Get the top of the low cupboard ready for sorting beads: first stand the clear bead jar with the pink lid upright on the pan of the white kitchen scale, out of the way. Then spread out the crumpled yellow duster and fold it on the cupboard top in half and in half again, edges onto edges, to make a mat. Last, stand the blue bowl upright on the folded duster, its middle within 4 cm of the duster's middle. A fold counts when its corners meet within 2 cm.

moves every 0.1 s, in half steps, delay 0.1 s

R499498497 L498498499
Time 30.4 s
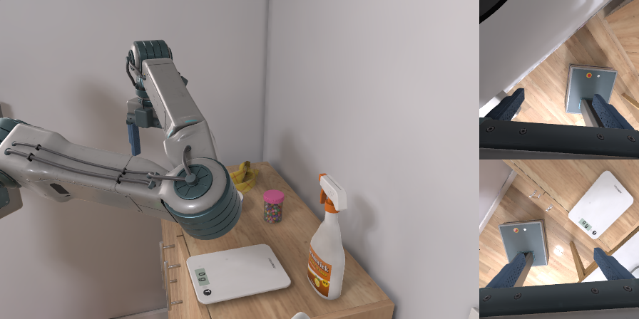C524 R452595463500600500589500454110e483576386 L293616556500600500589500454110e226506530

R499494497 L498496499
R499488497e500490500 L498488499e502488501
R499476497e500478500 L499476497e500478500
R498464499e500464500 L499462497e501464503
R498452499e501456503 L499452497e501454503
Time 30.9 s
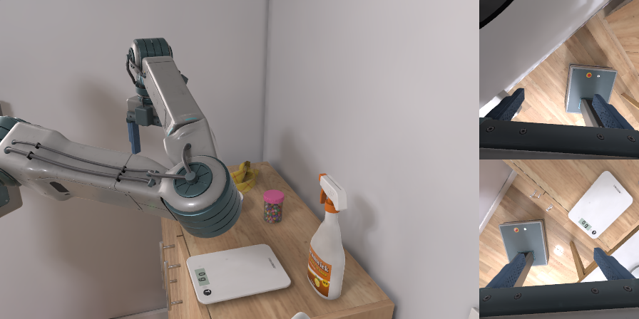C524 R452593463500600500589500454110e483574386 L293614556500600500589500454110e226504530

R496440499e502454505 L498442499e501444498
R498430499e504454508 L498432499e501438492
R499430497e502450505 L498432499e501438492
R499436497e501446503 L499436497e501440496
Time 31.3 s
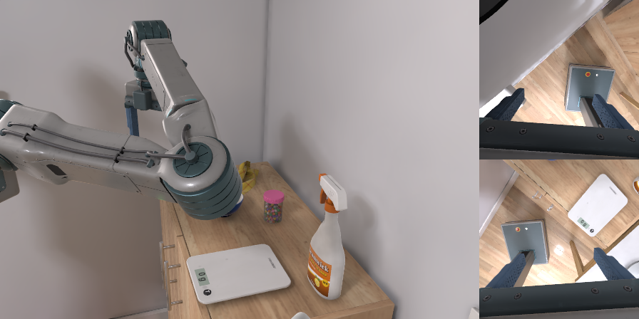C524 R452584463500600501589500454110e483566387 L293605556500600500589500454110e226495529

R496440499e500444500 L499440497e501442498
R496440499e500444500 L498442499e502442501
R497440501e500444500 L498442499e502442501
R498438499e500444500 L498438499e501442498
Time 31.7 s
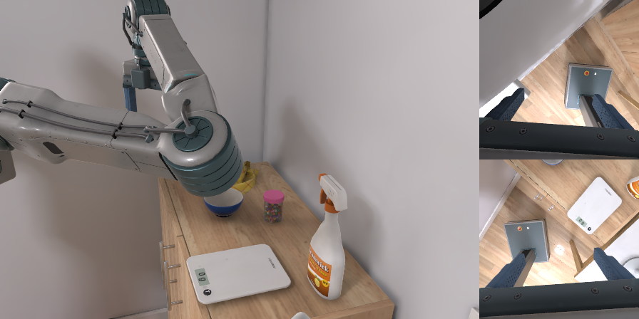C524 R452573463500600501589500454110e483557387 L293594556500600500589500454110e226485529

R498438499e500444500 L499438497e501442498
R498440499e500444500 L499440497e501442498
R498442499e500442500 L497444497e501444503
R498440499e500444500 L498442499e502442501
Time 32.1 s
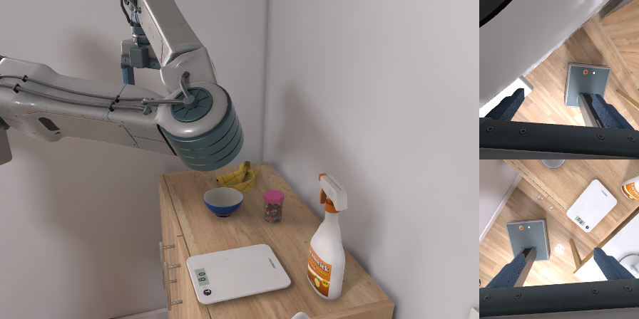C524 R452563463500600501589500454110e483547387 L293584556500600500589500454110e225475528

R498440499e500444500 L498440499e502442501
R496440499e500442500 L498440499e502442501
R496440499e500442500 L499442497e502442501
R496440499e500442500 L499442497e502442501
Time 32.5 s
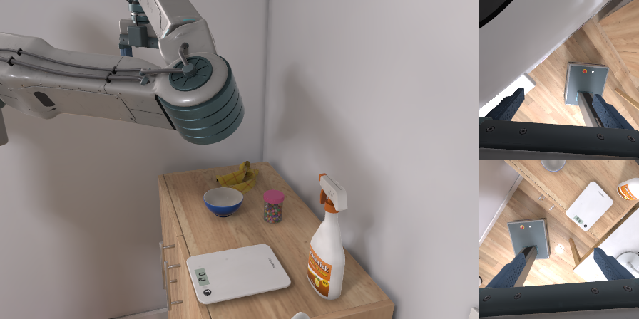C524 R452553463500600501589500454110e483537387 L293574556500600500589500454110e225465529

R498442499e501442498 L497442497e502444501
R498448499e499438497 L498448499e502446507
R498456499e498442495 L498458499e503454510
R498468499e498458495 L498470499e504466508
